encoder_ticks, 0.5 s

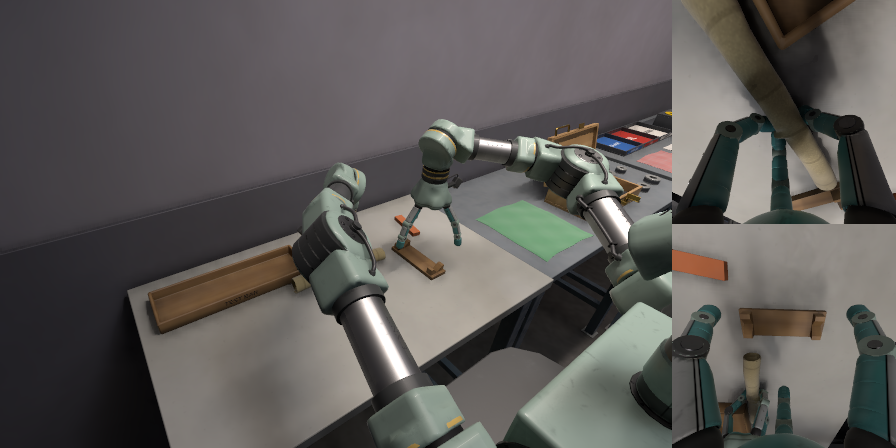R joints 109 37 -97 86 -115 117 37, 545 -229 92, 0 0 -100, -88 47 0, 142, tips 0 -83 146, 71 41 147, -71 41 146. L joints 108 -6 -123 47 -81 94 13, 610 -23 17, 0 0 -100, 100 -4 0, 21, tips 0 26 148, 8 -12 143, -8 -12 143. Torso joints 254. Base. Camera 47 394 618, 68 -48 -55, -56 -83 2
3292,2473,941,3026,742,3384,2472,142,0,-83,146,71,41,147,-71,41,146,3275,1981,649,2586,1125,3116,2201,21,0,26,148,8,-12,143,-8,-12,143,254,0,0,2048

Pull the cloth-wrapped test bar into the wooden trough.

3293,2473,942,3028,742,3384,2473,142,0,-83,146,71,41,147,-71,41,146,3291,1987,652,2601,1123,3117,2207,20,0,-12,126,-18,11,118,18,11,119,254,0,0,2048
